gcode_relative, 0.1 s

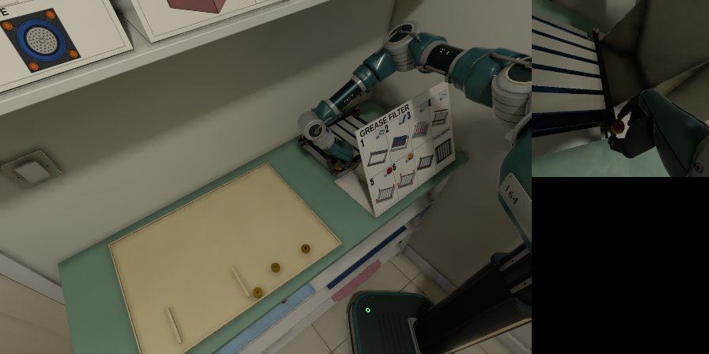R 304 -411 904, -1 0 -100, -100 1 1, 20, tips 15 22 124, 16 71 125, 6 44 74, -10 40 66, -21 39 60. Base. Camera 479 275 1649, 8 -65 -76, -100 -5 -7

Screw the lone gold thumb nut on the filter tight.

G91 G1 X0.0 Y0.0 Z0.0 A0.0 B0.0 C0.0 S14.2
M100 (thumb) -0.1 2.0 0.0
M100 (index) 0.0 -2.3 0.0
